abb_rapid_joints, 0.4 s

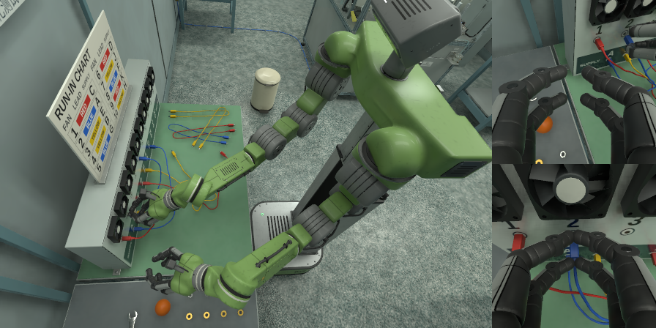R joints -40 33 45 23 -15 -73 156, 717 167 163, 79 -1 -62, -1 -100 0, 0, tips 18 -6 145, 18 6 145, -18 8 146, -18 -7 146. L joints 33 -20 93 42 70 -92 70, 619 349 217, 78 -28 -56, -34 -94 0, 15, tips 18 16 146, 18 -16 147, -18 -16 147, -18 16 146. Torso joints 701. Base. Camera 473 497 941, -13 -55 -82, -99 7 11
T_ROB_R: MoveAbsJ [-39.9,32.5,45.3,23.4,-14.9,-73.0,156.3], vmax, fine, tool0;
T_ROB_R: g_MoveTo 0.0;
T_ROB_R: Set_thumb [18.4,-5.8,144.8];
T_ROB_R: Set_index [18.4,5.5,144.9];
T_ROB_R: Set_middle [-18.4,7.7,146.0];
T_ROB_R: Set_ring [-18.4,-7.1,145.6];
T_ROB_L: MoveAbsJ [32.8,-20.1,92.9,42.1,69.9,-92.2,70.0], vmax, fine, tool0;
T_ROB_L: g_MoveTo 15.1;
T_ROB_L: Set_thumb [18.4,15.5,146.4];
T_ROB_L: Set_index [18.4,-15.6,146.6];
T_ROB_L: Set_middle [-18.4,-15.6,146.5];
T_ROB_L: Set_ring [-18.4,15.8,146.4];
Set_torso [701.2];
Set_base [0.0,0.0,0.0];

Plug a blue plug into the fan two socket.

T_ROB_R: MoveAbsJ [-38.6,38.4,40.4,20.7,-15.4,-70.4,155.5], vmax, fine, tool0;
T_ROB_R: Set_thumb [18.4,-1.7,142.0];
T_ROB_R: Set_index [18.4,-1.4,141.2];
T_ROB_R: Set_middle [-18.4,-3.2,140.9];
T_ROB_R: Set_ring [-18.4,2.6,140.6];
T_ROB_L: MoveAbsJ [32.6,-19.3,92.4,41.5,69.7,-92.0,69.9], vmax, fine, tool0;
T_ROB_L: g_MoveTo 15.4;
T_ROB_L: Set_thumb [18.4,15.7,147.2];
T_ROB_L: Set_index [18.4,-15.8,146.7];
T_ROB_L: Set_middle [-18.4,-15.5,146.6];
T_ROB_L: Set_ring [-18.4,16.1,146.3];
Set_base [-0.3,0.0,0.0];
